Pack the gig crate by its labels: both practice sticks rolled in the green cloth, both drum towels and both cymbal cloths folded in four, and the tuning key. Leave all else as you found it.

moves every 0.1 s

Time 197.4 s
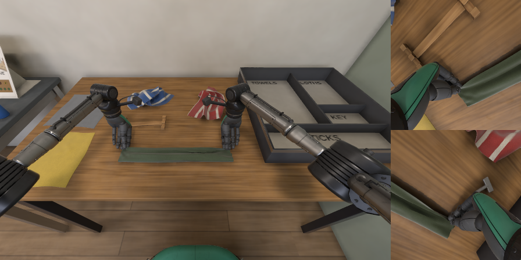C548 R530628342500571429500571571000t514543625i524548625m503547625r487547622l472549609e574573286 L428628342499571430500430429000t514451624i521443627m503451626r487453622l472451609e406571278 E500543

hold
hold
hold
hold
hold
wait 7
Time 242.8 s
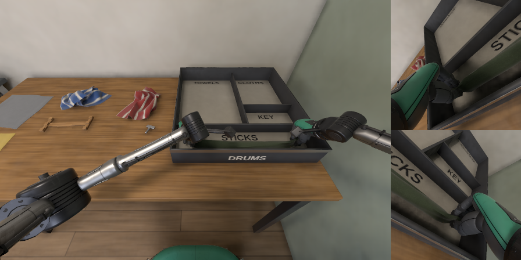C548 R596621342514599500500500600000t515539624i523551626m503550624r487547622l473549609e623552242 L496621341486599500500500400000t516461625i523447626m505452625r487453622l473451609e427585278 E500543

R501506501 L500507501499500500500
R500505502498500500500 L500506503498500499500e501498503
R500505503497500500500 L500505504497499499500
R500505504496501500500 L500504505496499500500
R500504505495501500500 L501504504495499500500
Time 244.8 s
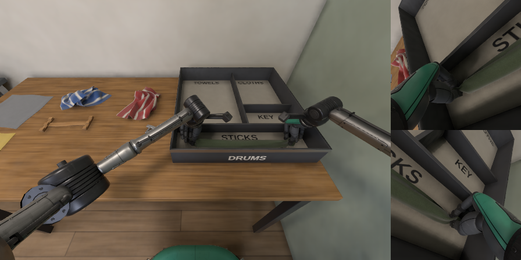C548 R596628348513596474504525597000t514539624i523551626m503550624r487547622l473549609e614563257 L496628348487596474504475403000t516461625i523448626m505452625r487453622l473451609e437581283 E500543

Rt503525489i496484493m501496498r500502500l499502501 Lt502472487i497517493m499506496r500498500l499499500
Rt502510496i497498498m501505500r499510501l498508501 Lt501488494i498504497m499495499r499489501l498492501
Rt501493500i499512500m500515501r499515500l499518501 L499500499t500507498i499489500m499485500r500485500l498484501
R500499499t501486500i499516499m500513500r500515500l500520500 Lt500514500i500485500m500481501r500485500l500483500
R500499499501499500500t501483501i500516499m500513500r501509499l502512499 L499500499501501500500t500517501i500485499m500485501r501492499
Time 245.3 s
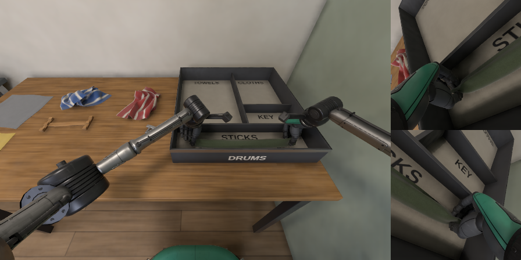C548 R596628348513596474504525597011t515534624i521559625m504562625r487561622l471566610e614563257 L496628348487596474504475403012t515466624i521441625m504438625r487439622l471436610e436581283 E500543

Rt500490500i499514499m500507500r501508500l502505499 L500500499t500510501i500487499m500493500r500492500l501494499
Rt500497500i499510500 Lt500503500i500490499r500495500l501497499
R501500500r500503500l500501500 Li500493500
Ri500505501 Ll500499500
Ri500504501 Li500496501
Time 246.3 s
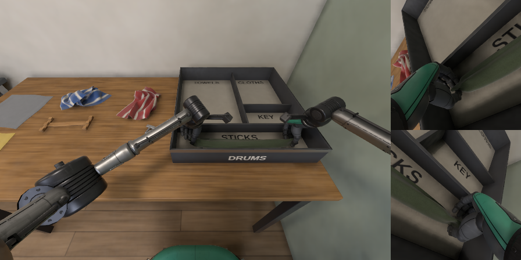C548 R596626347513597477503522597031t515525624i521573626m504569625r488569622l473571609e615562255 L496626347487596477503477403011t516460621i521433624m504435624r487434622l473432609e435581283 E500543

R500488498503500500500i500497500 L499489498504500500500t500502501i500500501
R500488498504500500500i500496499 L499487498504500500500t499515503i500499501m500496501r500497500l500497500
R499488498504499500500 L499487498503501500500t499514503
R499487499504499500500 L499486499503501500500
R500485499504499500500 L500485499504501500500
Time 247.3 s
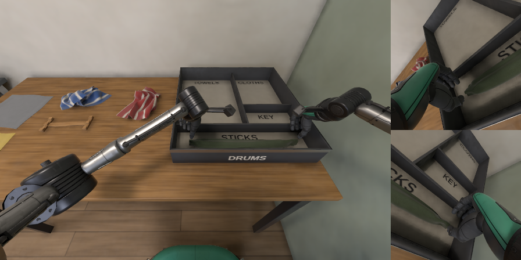C548 R596611347512599492501508600029t515525624i521568625m504569625r488569622l473571609e621555248 L496611347488599492501492400028t515475624i521432625m504431625r487432622l473429609e430580283 E500543

R499478500505500502500 L499477499505500498500
R499476499505500502500 L499477499505500498500
R499477498505500502500 L499477499505500498500
R500484498504499502500 L499485499504501499500
hold
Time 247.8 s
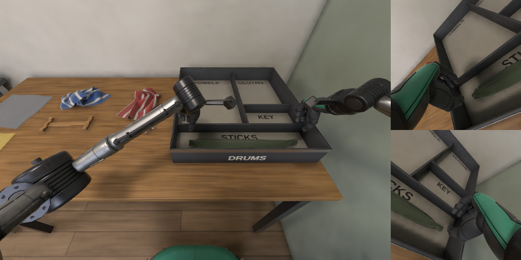C548 R596601347509600500500500600029t515525624i521568625m504569625r488569622l473571609e624549244 L495601347491600500500500400028t515475624i521432625m504431625r487432622l473429609e427578284 E500543

R500500500 L500500500500500500500
hold
hold
L500499500 B500503500
B501512500
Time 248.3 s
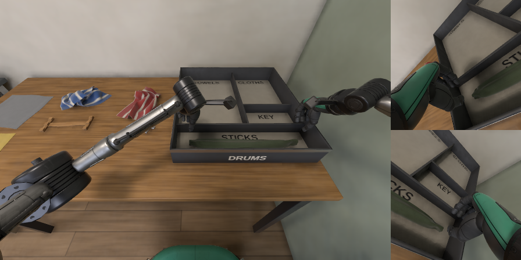C548 R595602347508600500500500600029t515525624i521568625m504569625r488569622l473571609e624549244 L495601347491600500500500400028t515475624i521432625m504431625r487432622l473429609e427578284 E500543

B502526500
B504539500
B505551501
B505559501
B505565500
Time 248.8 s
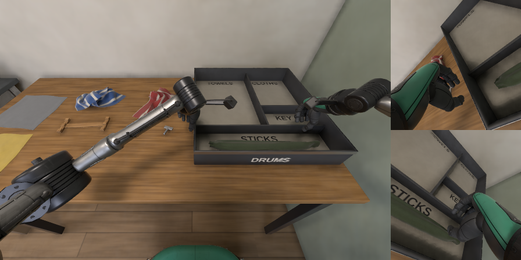C548 R595601347508600500500500600029t515525624i521568625m504569625r488569622l473571609e627549243 L495601347491600500500500400028t515475624i521432625m504431625r487432622l473429609e430578283 E500543

B506566500
B506565500
B505561501
B504554500
B504543500
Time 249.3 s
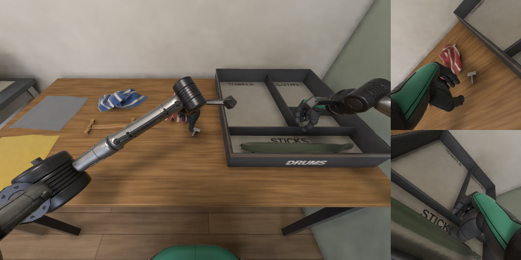C548 R596601347509600500500500600029t515525624i521568625m504569625r488569622l473571609e627549244 L496601347492600500500500400028t515475624i521432625m504431625r487432622l473429609e430578283 E500543

B503530500
B502516501
hold
hold
hold
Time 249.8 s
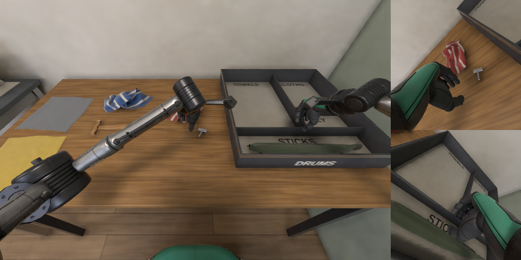C548 R595602347508600500500500600029t515525624i521568625m504569625r488569622l473571609e623549244 L495601347491600500500500400028t515475624i521432625m504431625r487432622l473429609e427578284 E500543

hold
hold
L499500500
hold
hold
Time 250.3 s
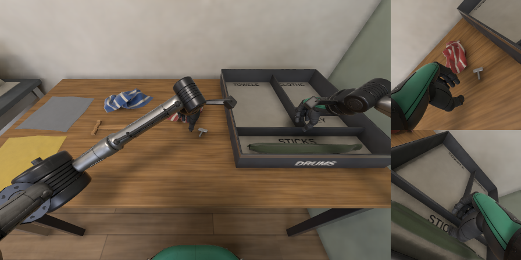C548 R595601347509600500500500600029t515525624i521568625m504569625r488569622l473571609e624549244 L495601347491600500500500400028t515475624i521432625m504431625r487432622l473429609e427578284 E500543

hold
hold
R484497502500501501500t500498500i500503500m500503500r500503500l500503500 L492497500500500499500
R469496503500501502500 L485494501500500498500
R460495504500501503500t500498500m500502500 L480493502500500497500
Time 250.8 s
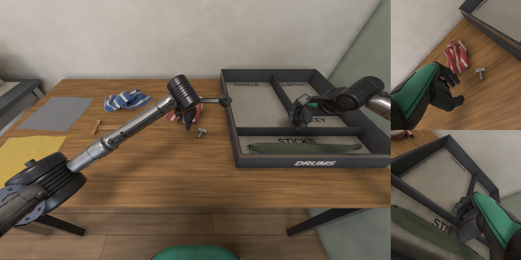C548 R588600348507600500501500600033t515523624i521571625m504571625r487571622l472573609e622551246 L492600347493600500500500400028t515475624i521432625m504431625r487432622l473429609e425578283 E500543

R460496504500502503500 L479493502500500497500
R461496506500502503500 L479493502500500497500
R461497506500502502500 L479494503500500497500
R462498507500502502500 L478493504500500497500
R461498507500502502500 L477493505
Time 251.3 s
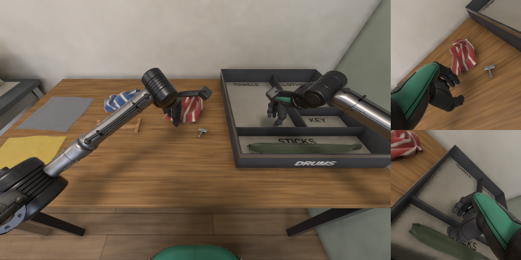C548 R568599351502600500504500600034t515523624i521571625m504572625r487572622l472574609e616560256 L481596349498600500500500400028t515475624i521432625m504431625r487432622l473429609e416578280 E500543

R462499506500502502500 L477494506500500498500
R462500506500503501500 L477496506
R463500505500503501500 L475496506
R462501505500503501500 L475495506
R462501506e477508521 L474495506
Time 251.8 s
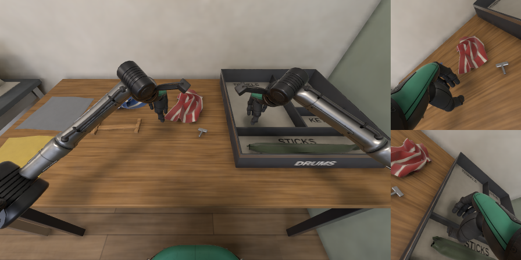C548 R549599354500600500509500600034t515522624i521571625m504572625r487572622l472574609e605568267 L470594352500600500500500400028t515475624i521432625m504431625r487432622l473429609e409576276 E500543

R462502506500502500500e475507522 L473496507
R463502507501503500500e474507521 L472497510
R463504506500504500500 L472498512
R463505507500504500500 L471497514e486491496
R463507508500503500500 L470497515
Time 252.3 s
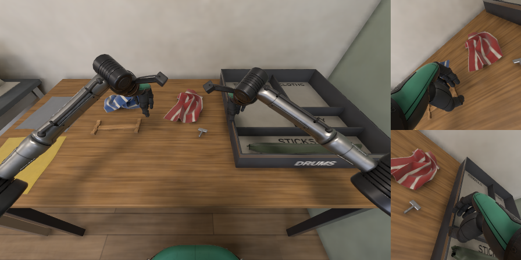C548 R530601357500600499515501599034t515522624i521571625m504572625r487572622l472574609e592571277 L455593358499600500500500400028t515475624i521432625m504431625r487432622l473429609e402573273 E500543

R464509507501503500500 L469498517
R465510507501504500500 L468498518
R465510508500504500500 L467497519
R464510510500504500500 L466497520
R464511510500504500500 L466498522
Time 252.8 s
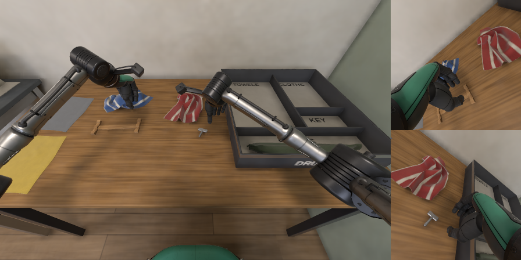C548 R513607362500600499521501598034t515522624i521571625m504572625r487572622l472574609e575574285 L439592367499600500500500400028t515475624i521432625m504431625r487432622l473429609e398569273 E500543

R466511509501504500500 L466499522
R477507505501503500500 L478498514
R491503502 L491499505
hold
hold
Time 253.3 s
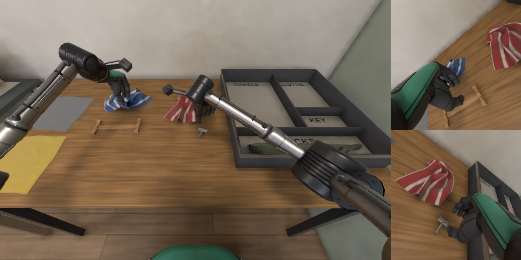C548 R505609364500600500524500597034t515522624i521571625m504572625r487572622l472574609e566574287 L432591372500600500500500400028t515475624i521432625m504431625r487432622l473429609e397567274 E500543

hold
R499508505500503500500e496498502
R498515509500507500500
R498520511500508500500
R498519509500507500500
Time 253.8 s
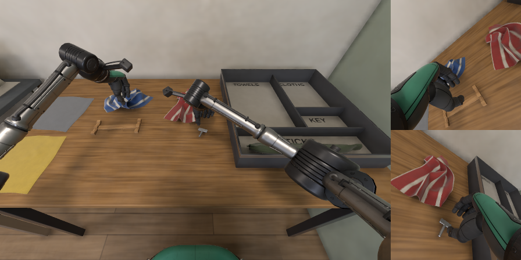C548 R505615367500600500532500595034t515522624i521571625m504572625r487572622l472574609e562574288 L432592372499600500500500400028t515475624i521432625m504431625r487432622l473429609e397567274 E500543

R499521507500505500500
R500522504
R500524502
R500522500
R499514500
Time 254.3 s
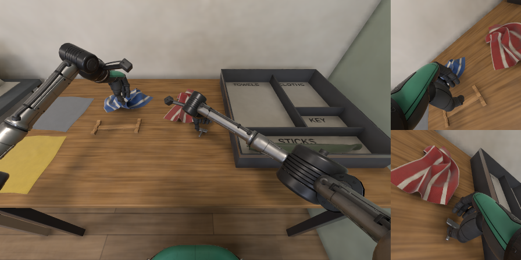C548 R504626369500600499535500594034t515522624i521571625m504572625r487572622l472574609e558576287 L432592372499600500500500400028t515475624i521432625m504431625r487432622l473429609e397567274 E500543

R500505500
R500500500
hold
hold
R500502500
R500505499500501500500
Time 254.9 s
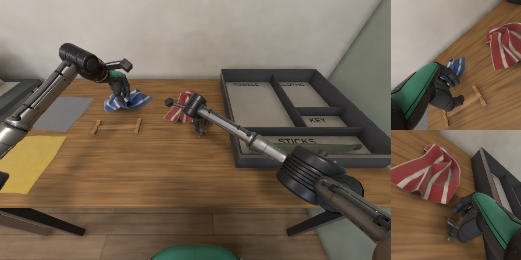C548 R504627369500600500535500594034t515522624i521571625m504572625r487572622l472574609e558577286 L432592372499600500500500400028t515475624i521432625m504431625r487432622l473429609e397567274 E500543

R500507499
R500507499
R500507499
R500506499
R500504500
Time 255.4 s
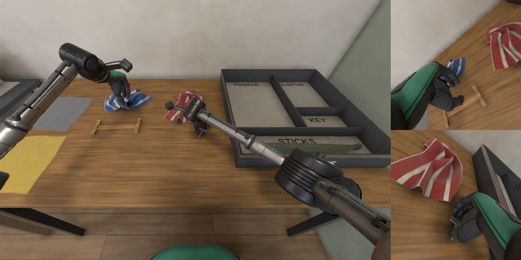C548 R504631369500600500536500593034t515522624i521571625m504572625r487572622l472574609e557578286 L432592372499600500500500400028t515475624i521432625m504431625r487432622l473429609e397567274 E500543

hold
hold
hold
Rt500505500i500496500m500495500r500495500l500495500
hold
Ri500496500m500495500r500495500l500495500 L500500500
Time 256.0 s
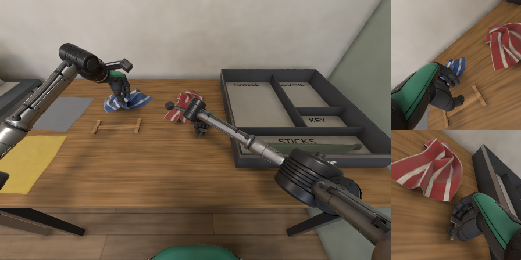C548 R504631369500600500536500593027t515525624i521568625m504567625r488567622l472569609e557578286 L432592372499600500500500400028t515475624i521432625m504431625r487432622l473429609e397567274 E500543

Rt500504500i500496500m500495500r500495500l500495500
Rt500504500i500496500m500495500r500495500l500495500
Rt500504500i500496500m500495500r500495500l500495500
Rt500505500i500496500m500495500r500495500l500495500
R500501500t500505500i500496500m500495500r500495500l500495500
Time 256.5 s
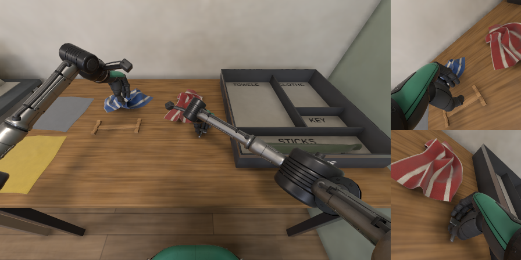C548 R504631369500600500536500593017t515529625i521562625m504560625r487559622l472561609e557578286 L432592372499600500500500400028t515475624i521432625m504431625r487432622l473429609e397567274 E500543

R500499500t500506500i500496500m500495500r500495500l500495500
R501496500t500507500i500495500m500495500r500495500l500494500
R501492501t500501499i500495500m500500499r500495500l500494500
R500489501t500506498i500499499m500498498r500497500l501498500
R500489500t501511497i499498499m500497499
